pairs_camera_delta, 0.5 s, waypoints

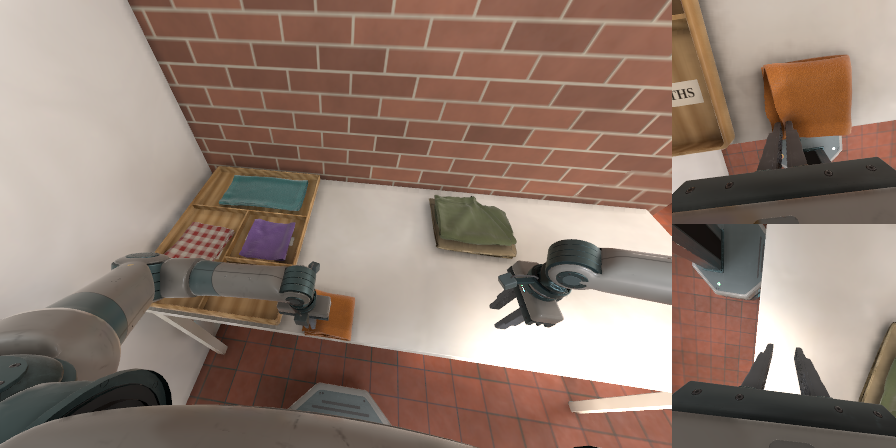R 424 237 631, 0 64 77, 14 -76 63, 39. L -77 299 729, 2 64 77, 99 10 -11, 8. Base. Head 8 50. Camera 1577, 0 -64 -77

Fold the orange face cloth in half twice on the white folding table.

R: position x=+0 y=+0 z=+1 | L: position x=+2 y=+1 z=+1 rotation rx=-0.1 ry=-1.1 rz=+1.0 grip=-5 | base forward=+0 left=+0 turn_left=+0.0
